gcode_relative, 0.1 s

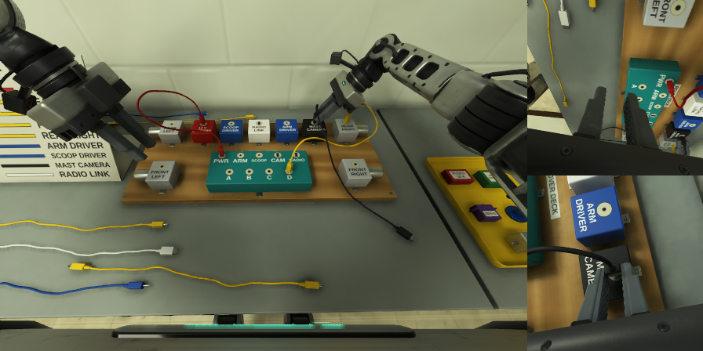R 611 -167 83, -1 58 -82, 100 2 0, 16. L 358 213 202, -6 -40 -91, 99 -16 0, 22. Base. Head 0 53. Camera 112 0 449, 60 0 -80, 0 -100 0

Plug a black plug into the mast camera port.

T1 G91 G1 X0.1 Y0.0 Z-2.8 A0.0 B0.0 C0.0 S0.0
